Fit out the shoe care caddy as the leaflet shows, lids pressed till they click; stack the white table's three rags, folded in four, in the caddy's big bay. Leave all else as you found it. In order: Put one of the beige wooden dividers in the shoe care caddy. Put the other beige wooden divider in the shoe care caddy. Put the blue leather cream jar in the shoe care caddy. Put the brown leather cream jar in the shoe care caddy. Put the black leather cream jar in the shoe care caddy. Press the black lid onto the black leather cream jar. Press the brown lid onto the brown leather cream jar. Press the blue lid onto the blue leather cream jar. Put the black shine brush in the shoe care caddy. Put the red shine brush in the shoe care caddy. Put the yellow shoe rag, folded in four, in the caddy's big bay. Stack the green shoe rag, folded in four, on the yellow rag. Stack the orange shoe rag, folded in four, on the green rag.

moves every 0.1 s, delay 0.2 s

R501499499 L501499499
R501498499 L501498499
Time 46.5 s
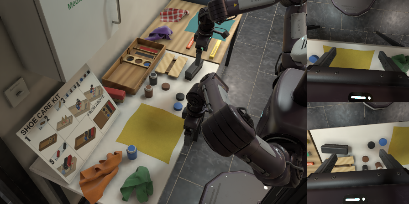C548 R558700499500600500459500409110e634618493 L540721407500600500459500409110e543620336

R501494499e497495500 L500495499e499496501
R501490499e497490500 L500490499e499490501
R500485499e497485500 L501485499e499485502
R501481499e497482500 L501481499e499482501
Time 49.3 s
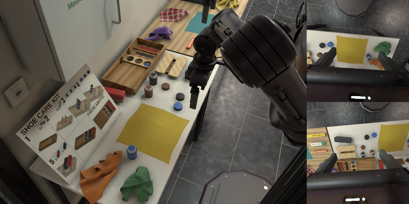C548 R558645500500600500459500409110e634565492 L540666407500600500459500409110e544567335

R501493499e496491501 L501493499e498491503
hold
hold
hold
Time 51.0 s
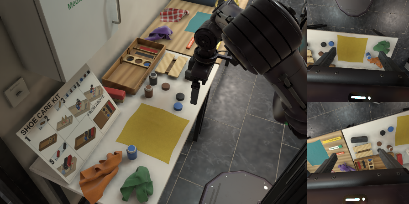C548 R581648524496600506443502418110e655568501 L540661407500600500459500409110e543560336

R524542507498502502500e522543516
R511544503498500504500e516544515
R498545499498498505500e509547515
R488545492498496506500e501551515
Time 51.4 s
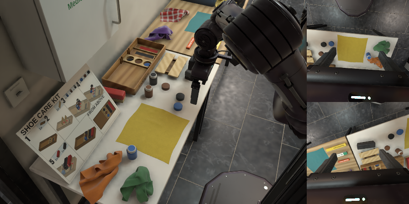C548 R594666529494600503439498421110e668585507 L540661407500600500459500409110e543560336

R480545485498493506500e493551514
R473542479499491505500e485546513
R468537475501490504500
R466532471502489504500e476541510
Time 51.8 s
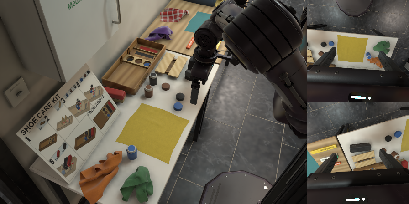C548 R587687526485599498447490416110e670606513 L540661407500600500459500409110e543560336

R464525469502488504500e472532508
R464519470504487504500e469526506
R467515471505487504500e469522504
R472512473505488503500e471515503
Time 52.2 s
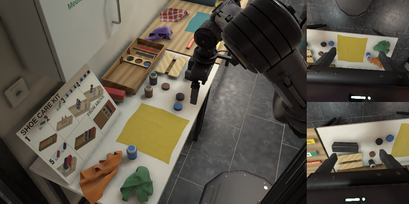C548 R571701513480598498463490408110e659623518 L540661407500600500459500409110e543560336

R475507476505489502500e472509503
R479504480505491502500e475508501
R484503485504493502500e481506500
R490502489503495501500e486504500
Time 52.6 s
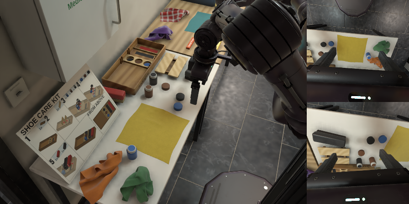C548 R558706503476597501481496402110e647630519 L540661407500600500459500409110e543561336

R494500493502497501500
R498499496
hold
hold
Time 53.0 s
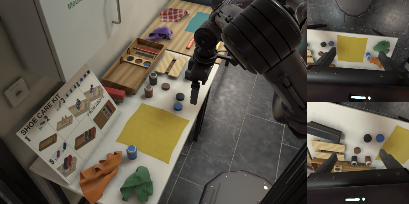C548 R554707499474597503488500401110e641632519 L540661407500600500459500409110e543560336

hold
hold
R501499498
hold
R501498498
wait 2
L501500499
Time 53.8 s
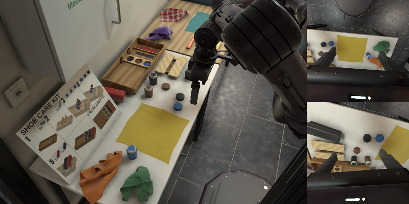C548 R554706498474597503487500401110e641632519 L540661407500600500459500409110e543560336

L502502500500498500500
L504506503500495500500
L505511507500491500495
L507516510501488500500
L508518511501486500492
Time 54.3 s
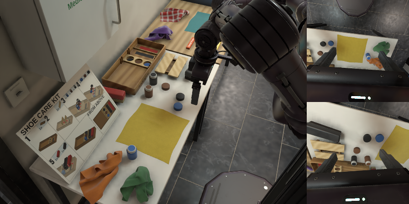C548 R554706498474597503487500401110e641632519 L540663408500600500463500407110e542561338

L508519511500486500500
L509519512500486500490
L509519513501485500500
L509519512501485500497
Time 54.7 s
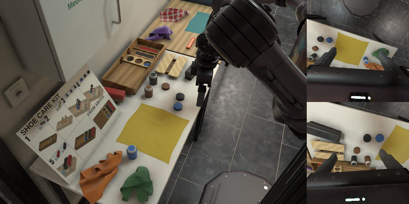C548 R554706499474597503487500401110e641632519 L543671413500600500482500402103e538565346

L509520511500485500500
L508519512500485501497
L508519512500486501500
L509519512501486500500
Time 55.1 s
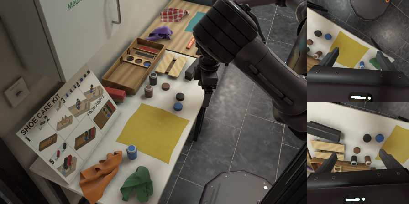C548 R554706498474597503487500401110e641632519 L547680419500600500506500400097e534571356

L509519512501485500500
L508519512501485500495
L508520512500486500500
L509520512500486500497
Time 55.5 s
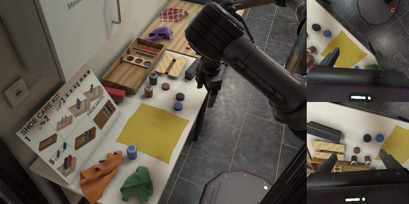C548 R554706499474597503487500401110e641632519 L551689426500600500528500404094e532578365

L509519512501485500500
L508519512501485500497
L508519512500485500500
L508519511500486500497
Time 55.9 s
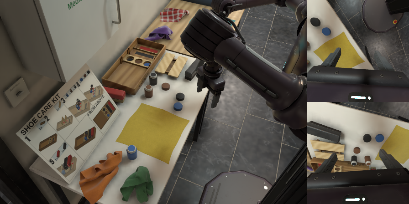C548 R554706499474597503487500401110e641632519 L554698432500600500549500413086e531586374

L508519512501486501500
L509519512501485501500
L509519512500485500500
L509519512500486500495
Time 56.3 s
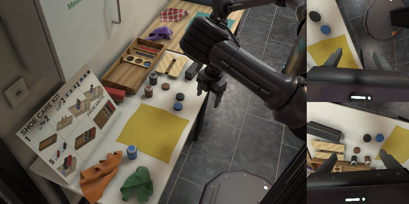C548 R554706498474597503487500401110e641632519 L558707438500600500568500427080e532594382

L508519512501486500500
L508519512501485500497
L508519512500485500500
L509519512500486500500
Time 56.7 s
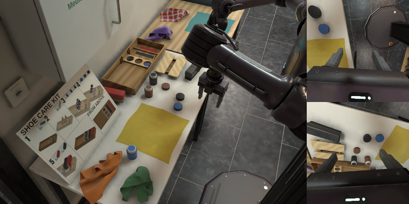C548 R554706499474597503487500401110e641632519 L561716444500600500583500444075e534604389

L508516510501488500500e504527507
L506512508501490500500e501527504
L503508504500494500500e503517504
L502503501500497500503e502508501
